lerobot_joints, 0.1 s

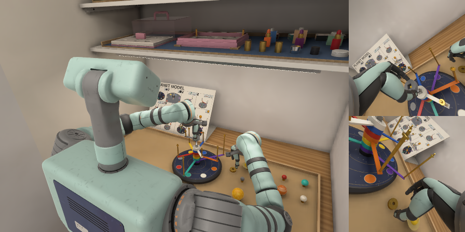R joints 44 28 -24 90 69 -90 28, 563 -125 61, 0 0 -100, 82 58 0, 30, tips 13 10 104, 13 69 105, 5 36 63. L joints 71 30 -50 106 89 -136 138, 504 39 186, 3 -9 -100, -96 -28 0, 17, tips 13 -19 104, 13 -59 105, 6 -38 53. Torso joints 299. Base. Camera -220 -345 737, 72 50 -48, 54 -84 -6
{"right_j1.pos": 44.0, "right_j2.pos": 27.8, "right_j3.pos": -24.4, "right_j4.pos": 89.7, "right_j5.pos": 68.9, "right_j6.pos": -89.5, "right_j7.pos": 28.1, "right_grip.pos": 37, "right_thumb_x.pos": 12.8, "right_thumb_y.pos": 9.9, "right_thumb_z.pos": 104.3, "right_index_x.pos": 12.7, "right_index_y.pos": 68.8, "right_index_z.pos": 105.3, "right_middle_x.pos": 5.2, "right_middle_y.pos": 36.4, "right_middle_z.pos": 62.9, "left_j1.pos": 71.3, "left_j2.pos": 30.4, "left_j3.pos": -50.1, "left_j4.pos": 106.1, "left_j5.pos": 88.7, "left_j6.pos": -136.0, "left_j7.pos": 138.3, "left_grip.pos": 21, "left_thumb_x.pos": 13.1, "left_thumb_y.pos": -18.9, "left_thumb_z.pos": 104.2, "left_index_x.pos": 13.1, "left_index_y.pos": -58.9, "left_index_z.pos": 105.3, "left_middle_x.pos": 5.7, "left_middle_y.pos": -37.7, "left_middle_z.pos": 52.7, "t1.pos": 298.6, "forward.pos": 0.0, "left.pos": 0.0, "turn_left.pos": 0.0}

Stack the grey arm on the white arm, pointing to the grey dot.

{"right_j1.pos": 44.0, "right_j2.pos": 27.8, "right_j3.pos": -24.4, "right_j4.pos": 89.7, "right_j5.pos": 68.9, "right_j6.pos": -89.5, "right_j7.pos": 28.2, "right_grip.pos": 37, "right_thumb_x.pos": 12.9, "right_thumb_y.pos": 9.8, "right_thumb_z.pos": 104.3, "right_index_x.pos": 12.7, "right_index_y.pos": 69.0, "right_index_z.pos": 104.5, "right_middle_x.pos": 5.2, "right_middle_y.pos": 36.5, "right_middle_z.pos": 63.2, "left_j1.pos": 71.5, "left_j2.pos": 30.0, "left_j3.pos": -50.9, "left_j4.pos": 105.6, "left_j5.pos": 88.7, "left_j6.pos": -136.5, "left_j7.pos": 138.4, "left_grip.pos": 3, "left_thumb_x.pos": 14.8, "left_thumb_y.pos": -38.0, "left_thumb_z.pos": 98.9, "left_index_x.pos": 15.4, "left_index_y.pos": -40.4, "left_index_z.pos": 99.8, "left_middle_x.pos": 5.7, "left_middle_y.pos": -37.6, "left_middle_z.pos": 53.2, "t1.pos": 298.6, "forward.pos": 0.1, "left.pos": 0.2, "turn_left.pos": 0.0}
